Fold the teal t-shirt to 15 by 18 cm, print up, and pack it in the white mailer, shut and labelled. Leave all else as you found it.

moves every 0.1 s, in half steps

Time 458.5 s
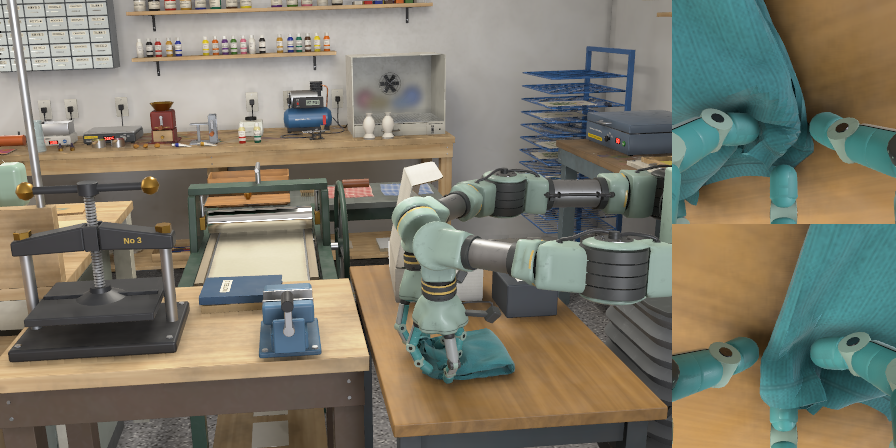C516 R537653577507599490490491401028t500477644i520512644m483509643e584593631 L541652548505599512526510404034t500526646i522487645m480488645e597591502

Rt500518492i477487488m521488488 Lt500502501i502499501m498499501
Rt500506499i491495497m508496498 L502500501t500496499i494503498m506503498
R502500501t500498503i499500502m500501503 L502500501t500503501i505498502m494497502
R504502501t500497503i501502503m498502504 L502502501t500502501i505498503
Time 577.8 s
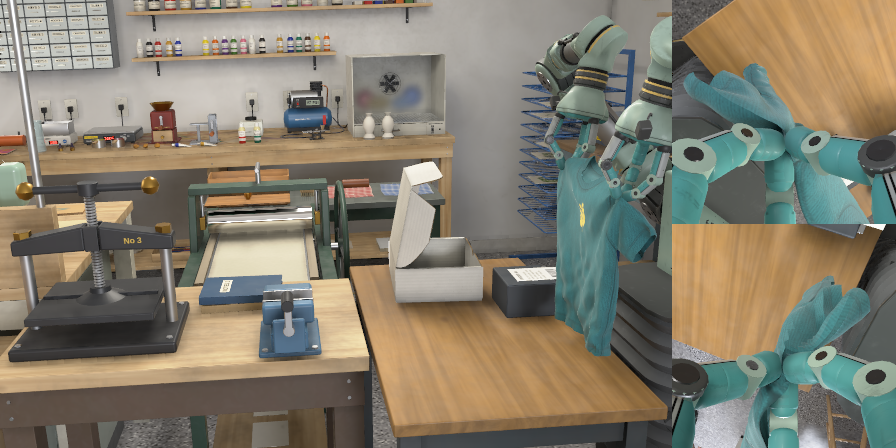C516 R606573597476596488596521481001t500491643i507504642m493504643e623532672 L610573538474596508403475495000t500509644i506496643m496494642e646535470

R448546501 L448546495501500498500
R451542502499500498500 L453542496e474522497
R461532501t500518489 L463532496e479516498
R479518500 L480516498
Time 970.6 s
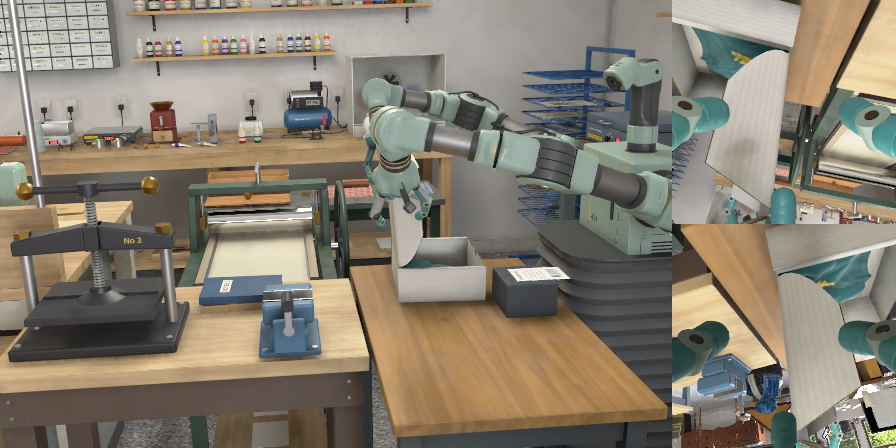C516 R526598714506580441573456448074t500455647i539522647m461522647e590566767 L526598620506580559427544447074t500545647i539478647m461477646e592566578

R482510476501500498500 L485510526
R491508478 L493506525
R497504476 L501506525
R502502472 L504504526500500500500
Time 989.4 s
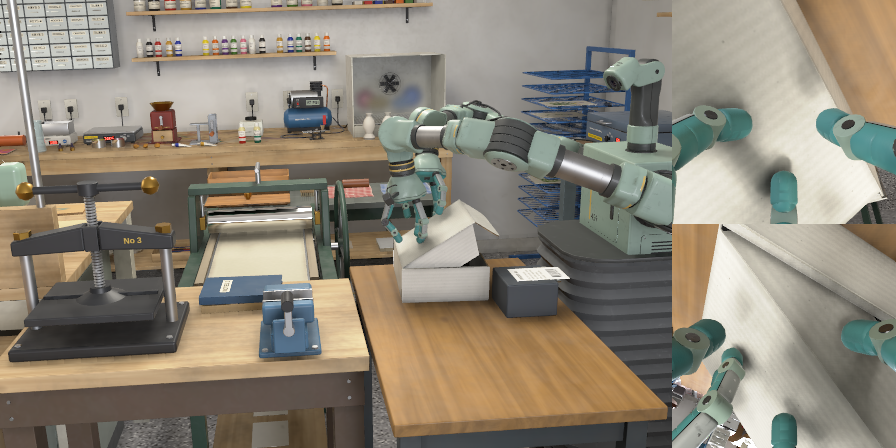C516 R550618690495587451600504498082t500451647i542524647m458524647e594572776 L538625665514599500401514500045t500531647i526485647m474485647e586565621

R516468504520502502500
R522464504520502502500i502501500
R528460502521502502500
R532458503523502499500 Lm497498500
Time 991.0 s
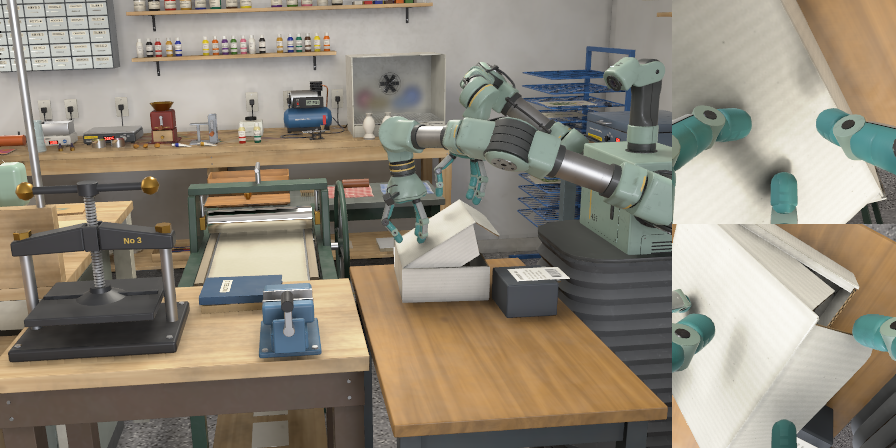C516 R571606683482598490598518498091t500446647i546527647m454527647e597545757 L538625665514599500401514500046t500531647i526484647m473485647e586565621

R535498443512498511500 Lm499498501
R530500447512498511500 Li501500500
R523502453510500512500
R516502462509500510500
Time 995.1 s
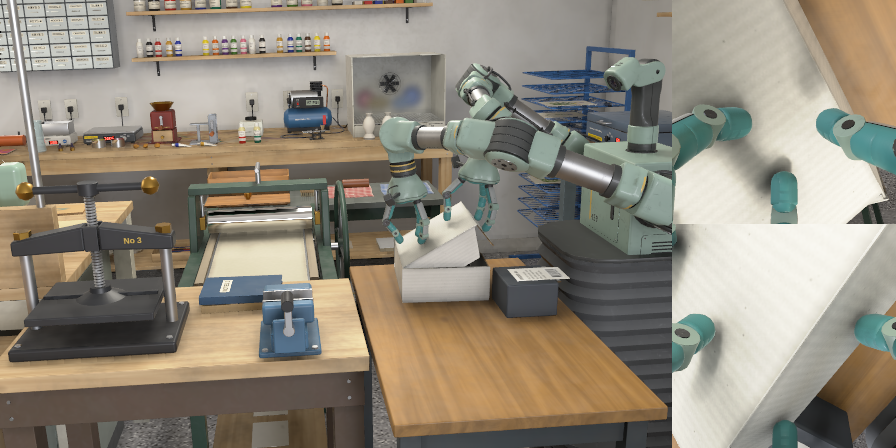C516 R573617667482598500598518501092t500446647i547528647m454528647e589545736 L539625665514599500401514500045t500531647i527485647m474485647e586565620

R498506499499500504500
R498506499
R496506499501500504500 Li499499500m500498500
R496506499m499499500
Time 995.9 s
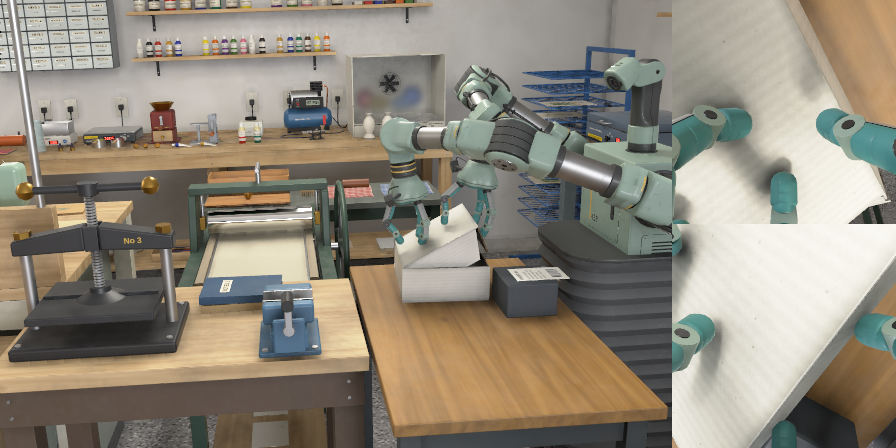C516 R571619667480598500598520501093t500446647i547527647m453527647e588546735 L539626665514599500401514500045t500531647i526485647m474485646e586565620

R496504499i499497500 L506500498
R496504499 L504502499m500498501
R496504499
R496504499 L504502499
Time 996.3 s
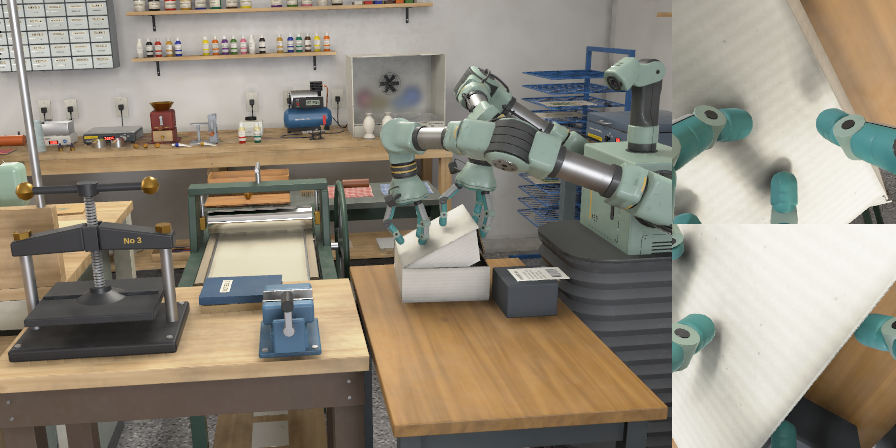C516 R570620667480598500598520501092t500446647i547527646m453527647e588547735 L539626665514599500401514500045t500531647i526485646m474485646e586565620

R496504499 L506502498
R496504499m501498500e499500496
R498502499
hold
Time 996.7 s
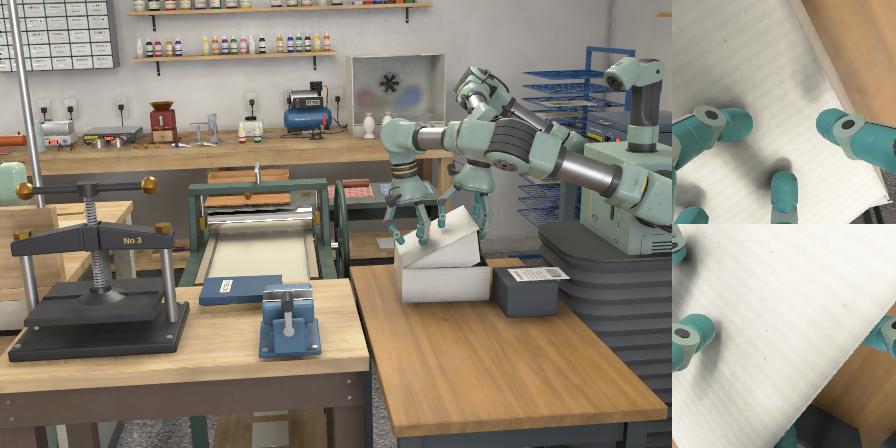C516 R569621667480598500598520501092t500446647i547527646m453527646e588547735 L539626665514599500401514500044t500531647i526485646m474485646e586565620

Li501499500m499497501
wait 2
Li501499501
R502500499501500502500 Lm499496501
R504502499499500504500 L503502497
R504504499500500506500 L506504498
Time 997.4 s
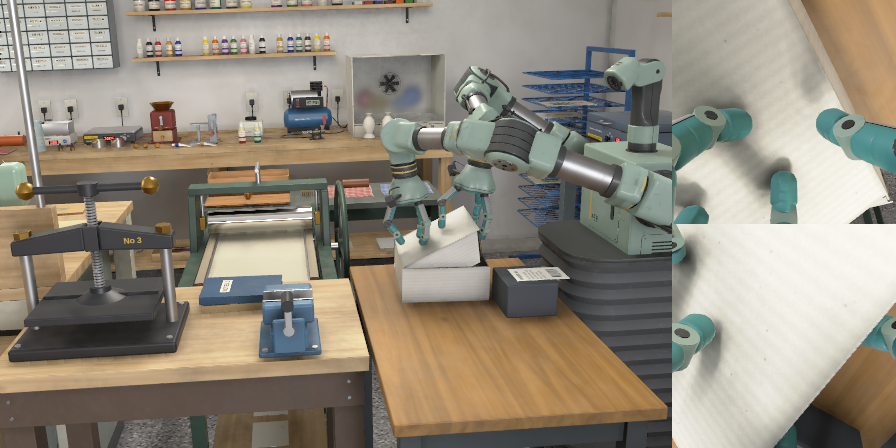C516 R570622667479598500598521501092t500446647i547527646m453527646e588546735 L539626665514599500401514500045t500531647i526485647m474485647e585565619

R504506499500500506500
R504506499500500506500m502497501 L506504498
R504506499500500506500i499497501 L506504498
R506508498500500508500 L506504498
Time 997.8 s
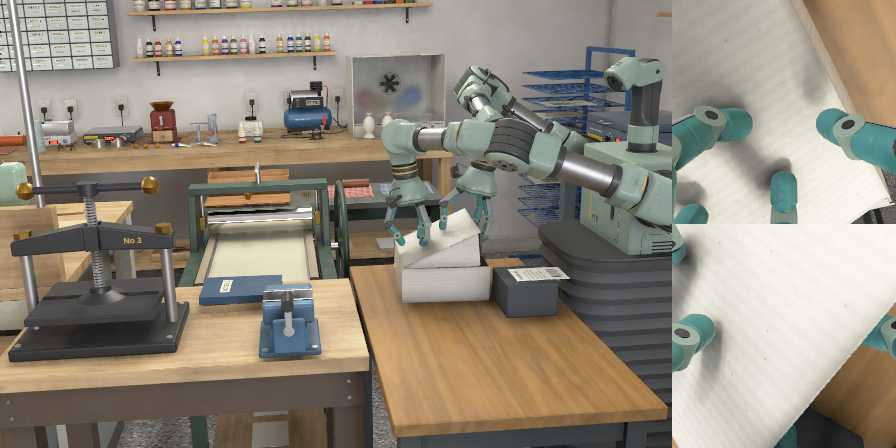C516 R570623667476597500597524501092t500446647i547527647m453527647e588546734 L540627665514599500401514500045t500531647i526485647m474485647e585565619

R506508498500500508500m502497500 L506504498m498496501
R506508498500500508500 L506504498
R504508499500500508500i499497500 L506504498
R504508499500500508500 L508504498
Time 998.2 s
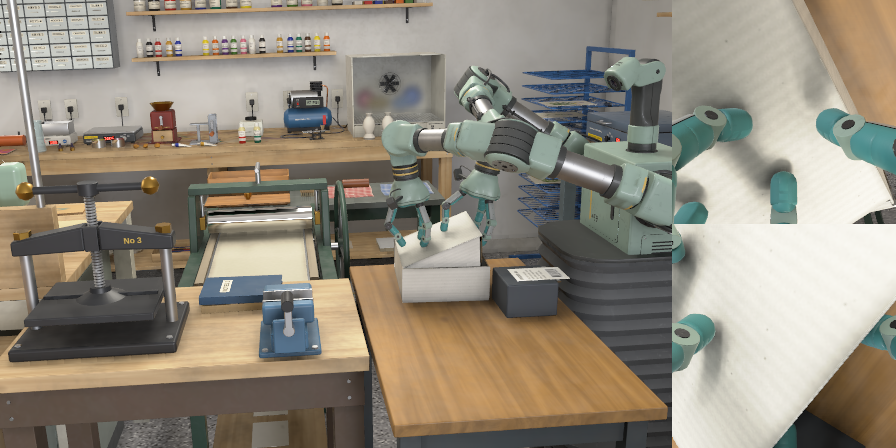C516 R571625667471596500596529501092t500446647i547527647m453527647e588546734 L540627665514599500401514500045t500531647i526485647m474485647e585565619

R504508499500500508500 L508506498
R506508498500500508500m501497499
R506508498500500508500i499497499 L506506500i502499500
R504508499500500508500
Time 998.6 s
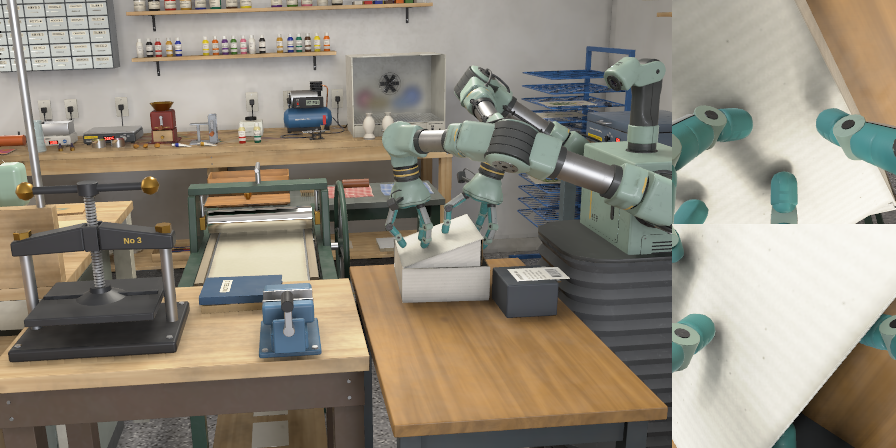C516 R571626667467594500594533501091t500446647i547526647m453526646e588546732 L540628665514599500401514499045t500531647i526485647m474485647e585565618

R504508499500500508500m501498500 L506506500
R504506499500500506500i499498500
R504506499500500506500 L506504498i501499500
R502504499500500506500 L506504498
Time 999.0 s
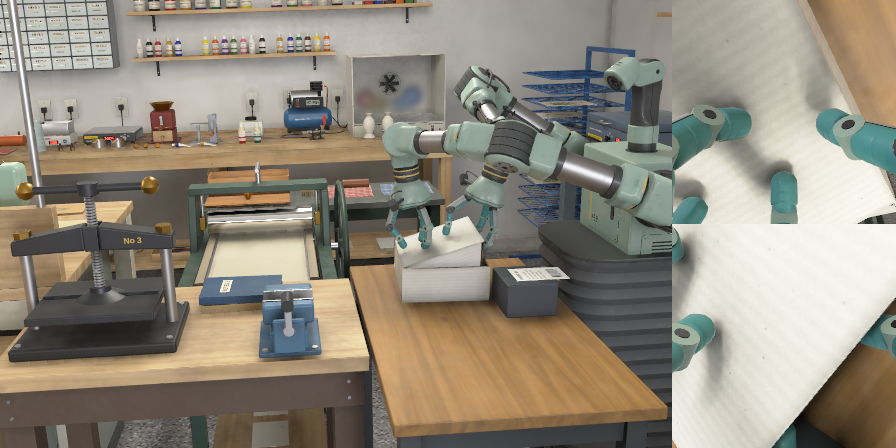C516 R572628667464593500593536501092t500446647i547526646m453526646e587546731 L541628665514599500401514500046t500531647i527485646m474485647e585565618

Rm501499500
R502500499
hold
Ri498499501m501498501
Li500499501
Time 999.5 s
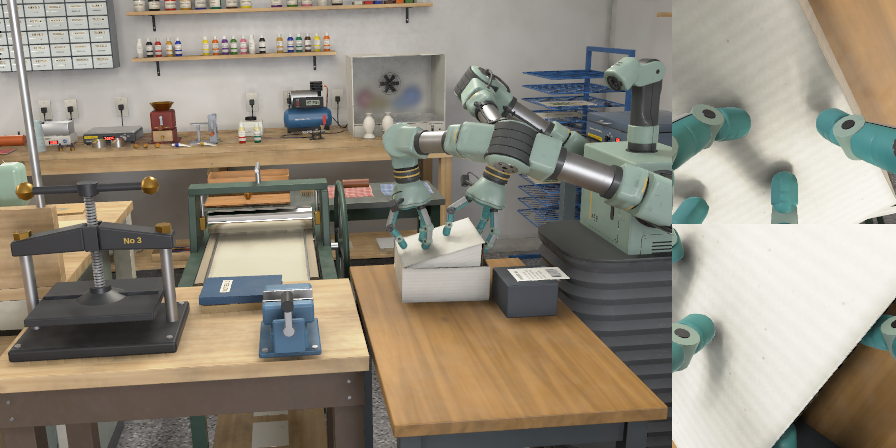C516 R572628667462593500593538501092t500446647i547527646m453527646e587546731 L541629665514599500401514500046t500531647i527484646m473485647e585565617

hold
Rm501498500
Ri499498500
R504496499
R506496498i499498499
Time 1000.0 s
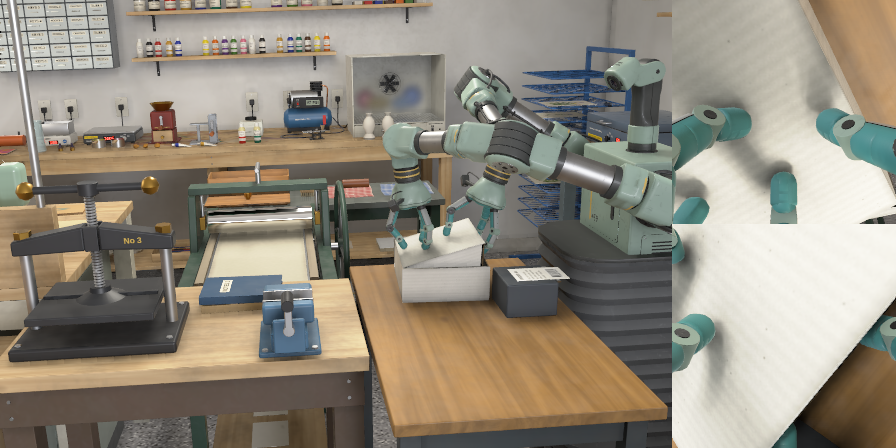C516 R572628667462593500593538501092t500446647i547527647m453527647e587546731 L541629665514599500401514500046t500531647i527485647m473484647e585565617

R512494498
R514492498
R516490499
R516490499500500500500i499498500 Li499500500m499497500
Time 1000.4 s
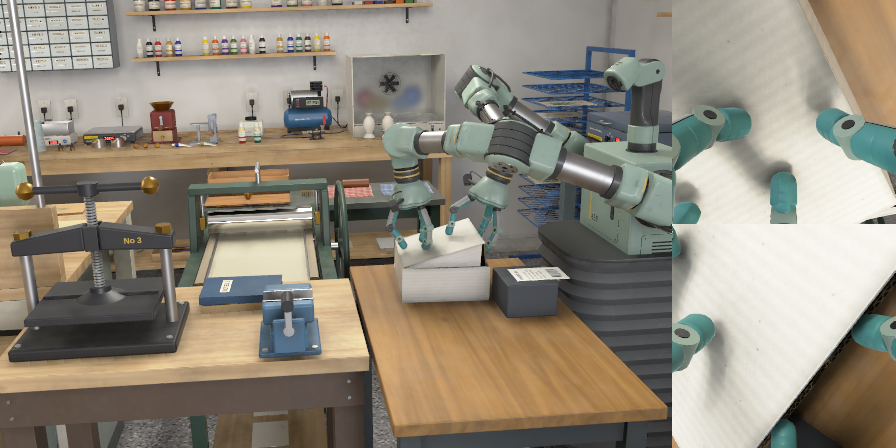C516 R574628667462593500593538501091t500446647i546526646m454526647e588545731 L541629665514599500401514500046t500531647i527484647m473484647e585565617

R516490499499500496500i500500501m500500499
R516488499500500492500m500501500
R516486499500500487500i501501500
R518484499499500484500m499501500
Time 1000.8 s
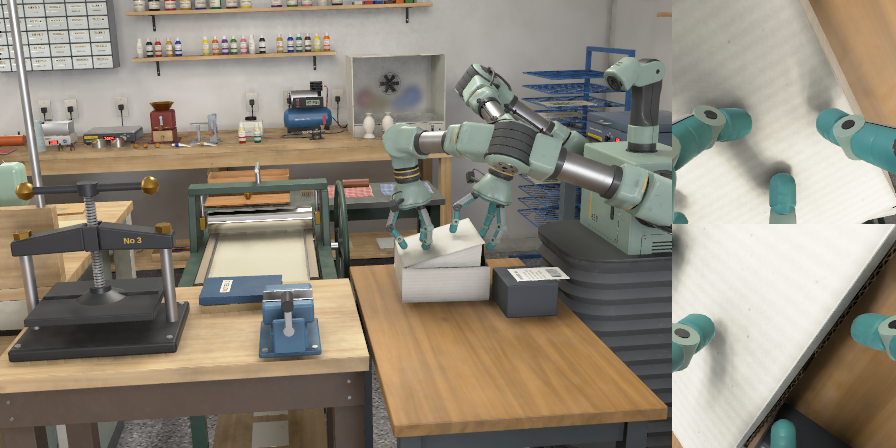C516 R576626667466594500594534501091t500446647i546526647m454526647e588545731 L541629665514599500401514500046t500531647i526485647m473483646e585565617

R518482499501500481500 Lm500499501
R517482501500500479500
R516482499499498477500
R516484499499498477500
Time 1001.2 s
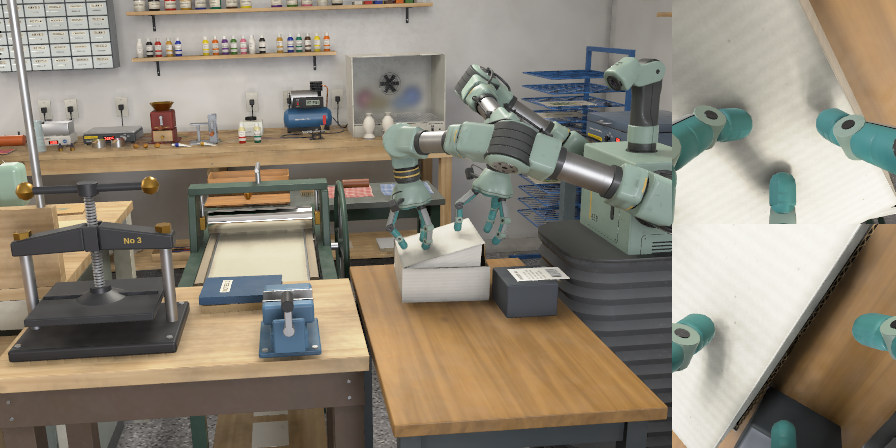C516 R579624667477597500597523501092t500446647i547526646m453527646e588546734 L541629665514599500401514500045t500531647i526485647m474484647e585565617

R514484498498498480500
R512486498499500484500 Li501500500m499499501
R508490500500500487500 Lm499500501
R506494500
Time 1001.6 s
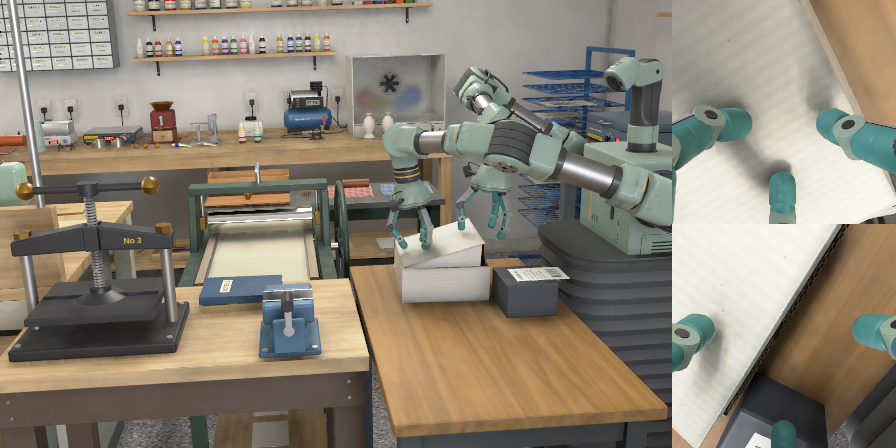C516 R581622667488599499599512502092t500446647i547526646m453527646e587547735 L541629665514599500401514500045t500531647i526485647m474484647e585565617

R504496499501500496500
hold
Li499500500
Li499500500
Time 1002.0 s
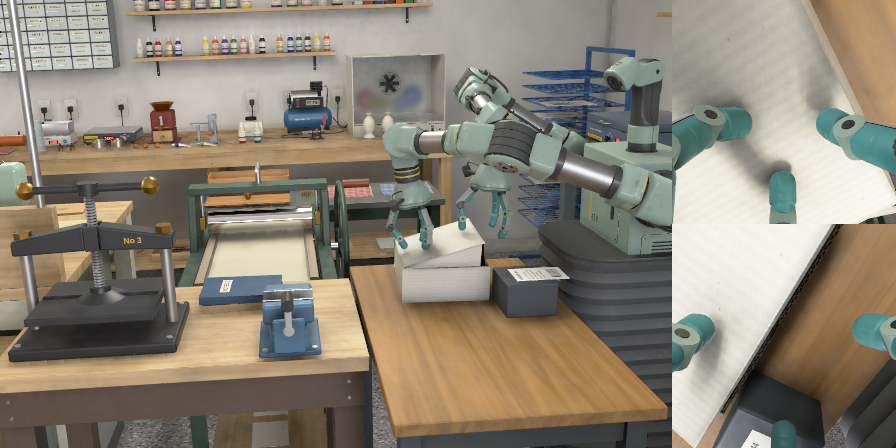C516 R582621667490600500599510502092t500446647i547526646m453527646e587547735 L541629665514599500401514500045t500531647i526485647m474484647e585565617

hold
R504500501 Lm498500501
R504504501 L504504499
R506508500
R506510500 L504506499i501500500
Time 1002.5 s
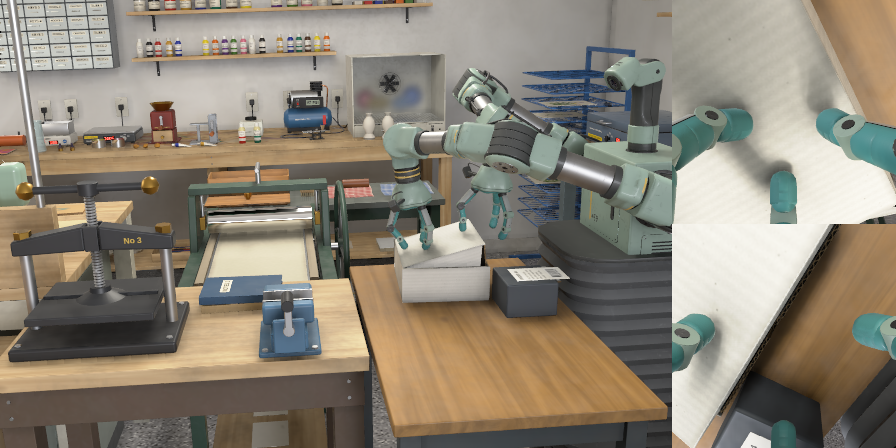C516 R582622667490600500599510502092t500446647i547526646m453527646e587548735 L541629665514599500401514500045t500531647i526485647m474485647e585565617

R508512500 Lm498500500
R508512500 L504506499
R506512500
R506510498 L504506499
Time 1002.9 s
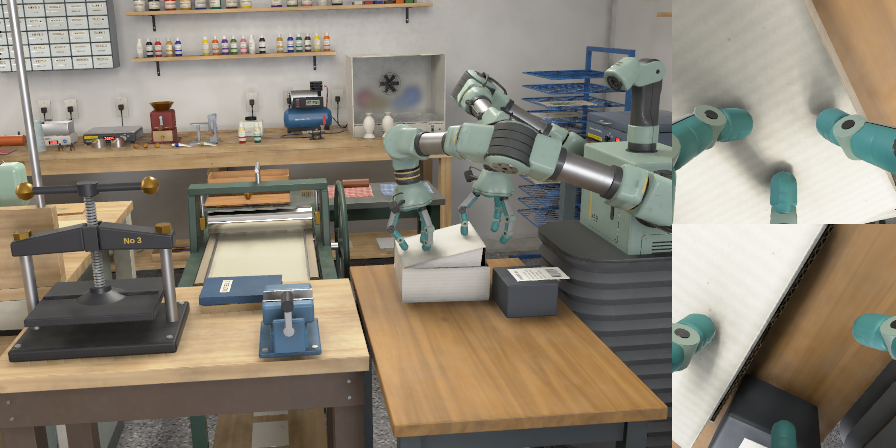C516 R583625667490600500599510502092t500446647i547526646m453527646e586549735 L541630665514599500401514500045t500531647i526485646m474485646e585566617

R504510499 L504506499m498500501
R506510498
R506510500 L504504499i501499500
R506510500 L504504499i501499501
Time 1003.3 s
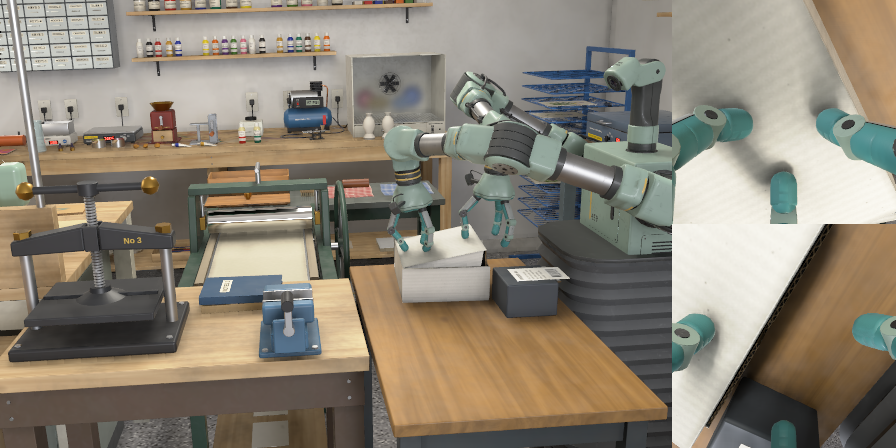C516 R584627667490599500599510502092t500446647i547526646m453527646e585550735 L542630665514599500401514500045t500531647i526485646m474485646e585566617

R504510501 L506506498
R504510499
R504510499 L504504499m498500501
R504510499 L504504499
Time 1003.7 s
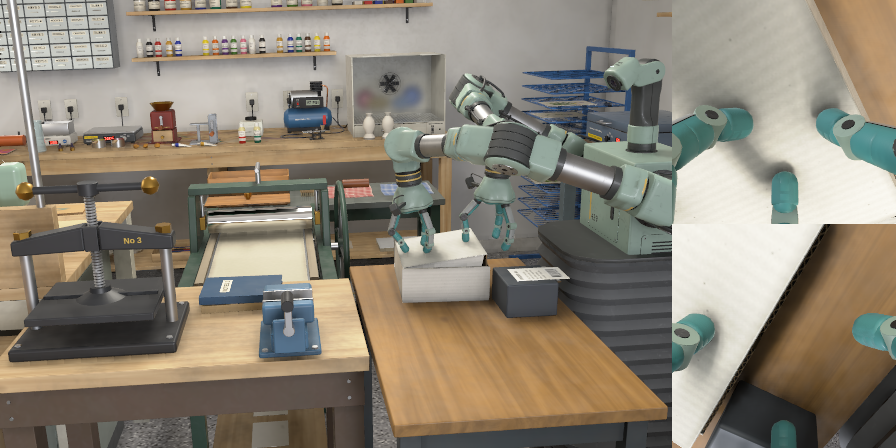C516 R584629667490600500599510502092t500446647i547526646m453527646e585551734 L542631665514599500401514500045t500531647i526485647m473485647e585566616

R504510499 L504506499
R504510499 Lm498499501
R504512499 L504506499m499499501
R504512499 L506506498
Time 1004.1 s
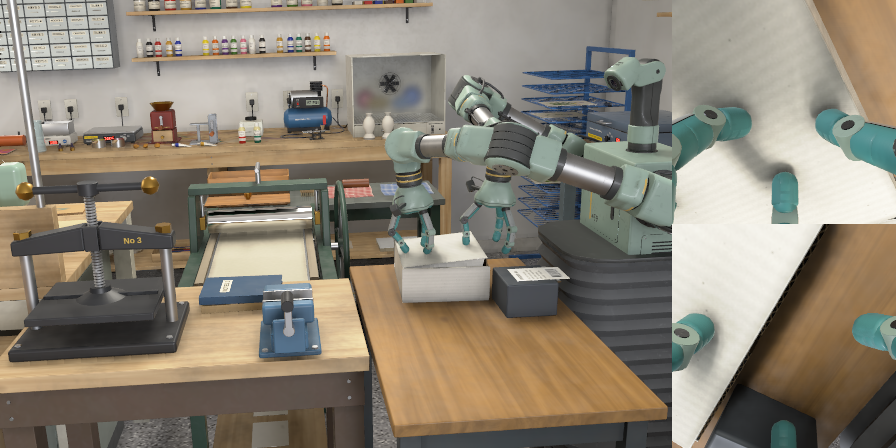C516 R584631667490599500599510502092t500446647i547526646m453527646e584552734 L542631665513599500401513500046t500530646i527485647m472485648e585566616

R504512499 L506508498m501500500
R504512499 Lm502500499
R504510499 L506510498
R504510499 Li500500499
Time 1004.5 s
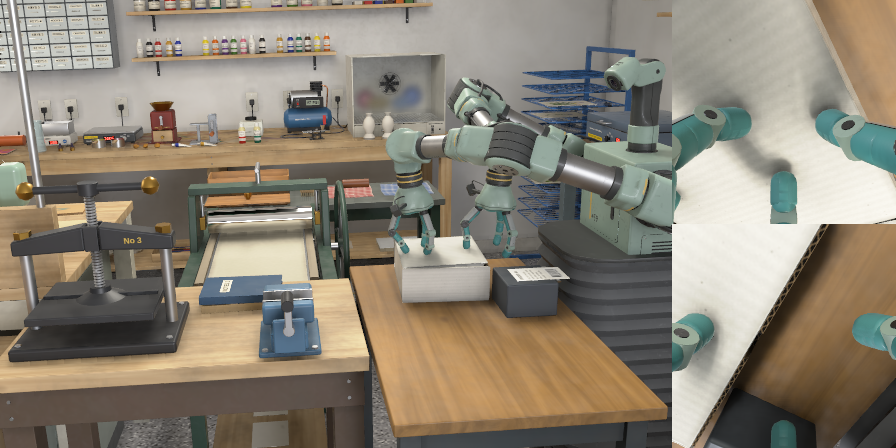C516 R585633667490599500599510502092t500445647i547526646m453527646e583553734 L542632665512599500401512500045t500530646i527485647m474485647e585566615

R504510499 L506510498
R502508499t500501500
L506510498t500501501
Lt500501502
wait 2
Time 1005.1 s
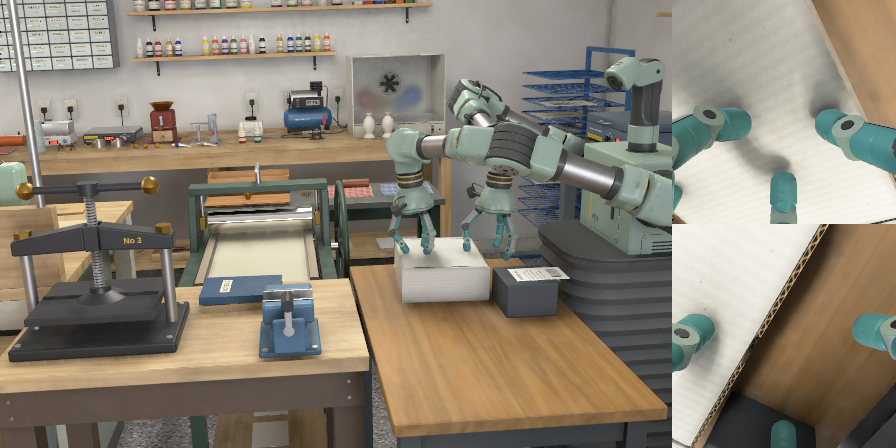C516 R585635667490599500599510502092t500446647i547526646m453527646e582554733 L542632665512599500401512500045t500530647i527485646m474485647e585566615

R502500499500502500500
hold
Lt500502501
R502498499 L506508498
L506506498
L506502498
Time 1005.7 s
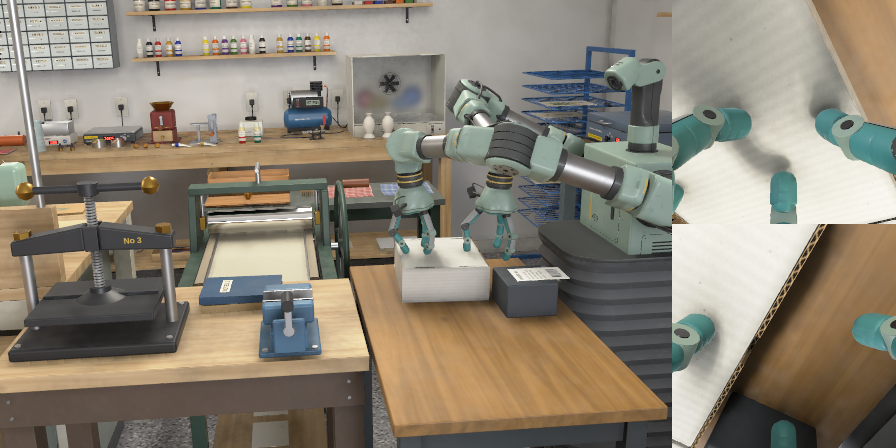C516 R585635667490599500599510501092t500446647i547526646m453527646e582554733 L542632665512599500401512500045t500530647i527485646m474485647e585566615

L506496498
L506492498
L505486496
L505480490502498499500
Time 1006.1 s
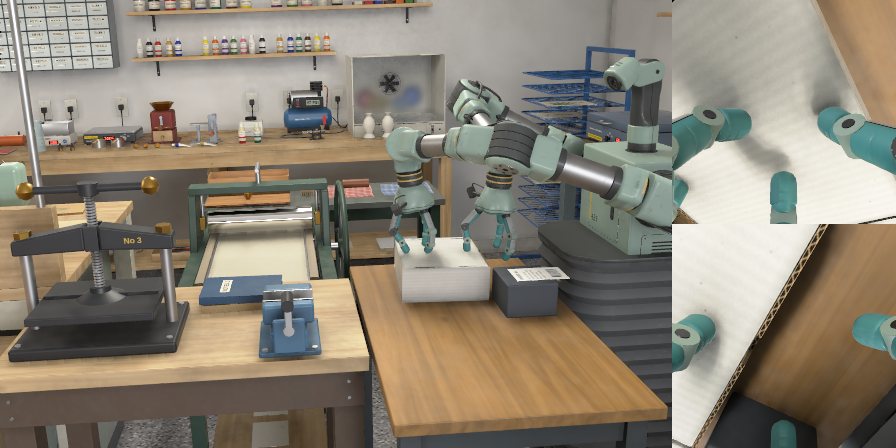C516 R585635667490599500599510501092t500446647i547526646m453527646e583554733 L542631665514599500401514500046t500532648i527485646m474485647e585566615

L509476481502498501500t500499499
L513472467506496505500
L515470452508494506500
L518464436511492507500
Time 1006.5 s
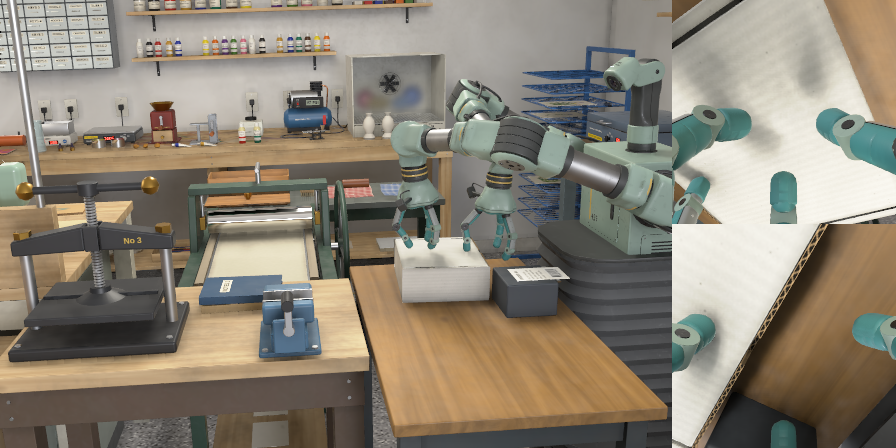C516 R585635667490599500599510501092t500446647i547526646m453527646e583554733 L544626659511599504401511498045t500531647i527485646m474485647e586562608

L521462425511492507500
L523462418511490509500
L526460413511490509500
L527460408514490511500
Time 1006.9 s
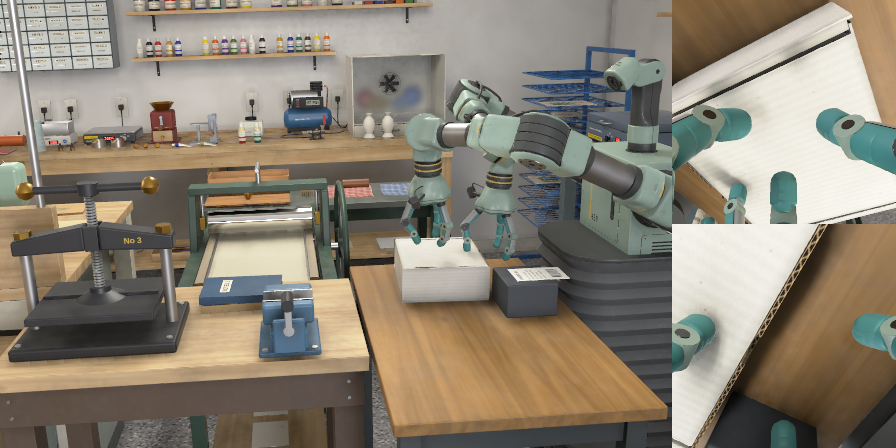C516 R585635667490599500599510501092t500446647i547526646m453527646e582554733 L548620645505599511400506492045t500531647i527485646m474485647e592558589

L526460406514490511500
L526462406513490509500
L525464411513490509500
L523466418513490509500e556496414
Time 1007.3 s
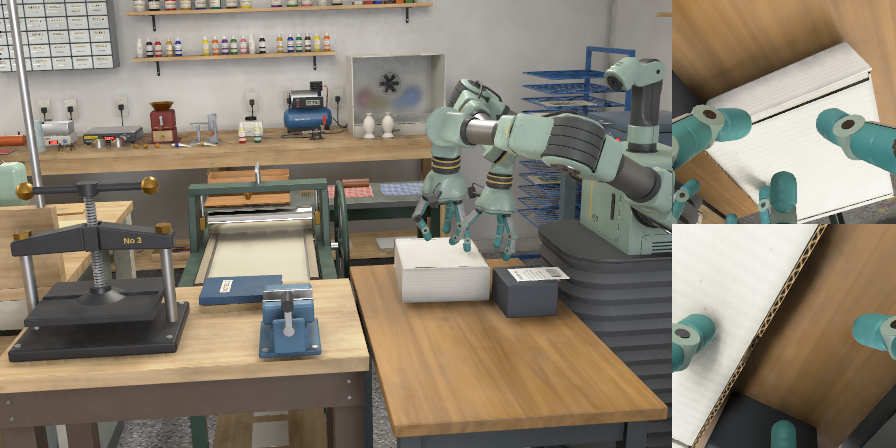C516 R585635667490599500599510501092t500446647i547526646m453527646e582554733 L552614629498598519401501487045t500531647i527485646m474485647e601557570

L521470425511490509500e553500426
Re501496498 L520472435509492508500
L517478447506494507500
Rt500499500 L512482463505496503500
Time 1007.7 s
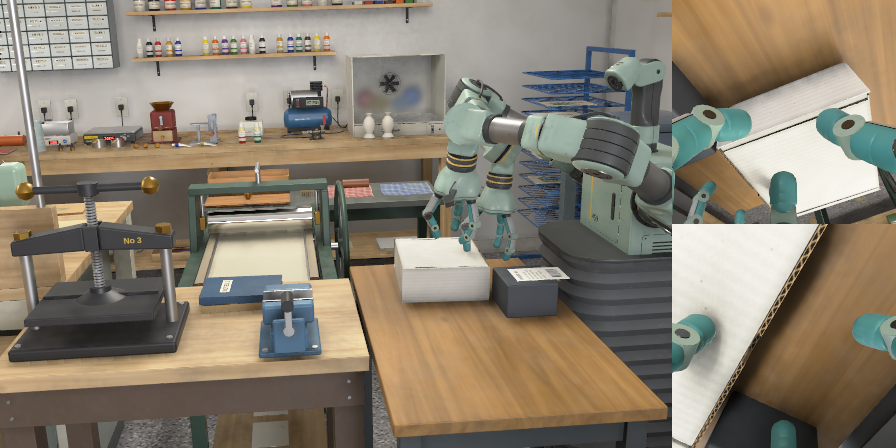C516 R585635667490599500599510501092t500446647i547526646m453527646e583554733 L555609618492597524402496482045t500531647i527485646m474485647e611556557

L508488477502498501500
hold
hold
L502498501
Rt500501500
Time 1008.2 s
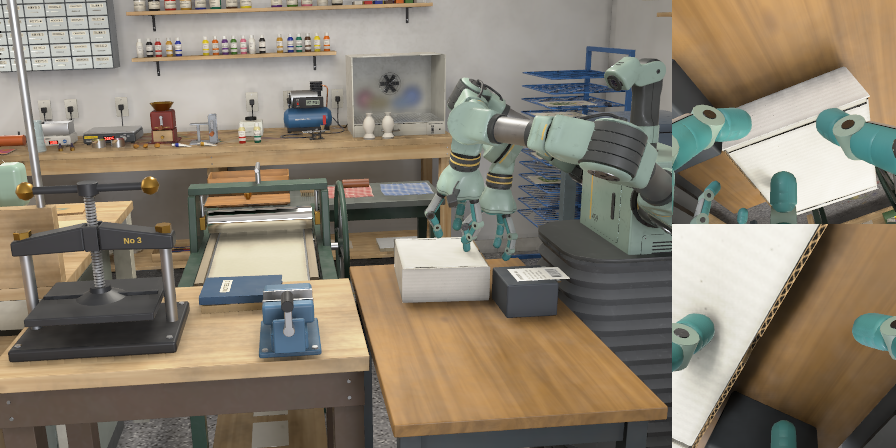C516 R585635667490599500599510501092t500446647i547526646m453527646e583553733 L555609616492597525402496481045t500531647i527485646m474485647e613557555

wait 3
Rt500499500 L499496504
Rt500499500
Rt500499500 L499496504
Rt500501500
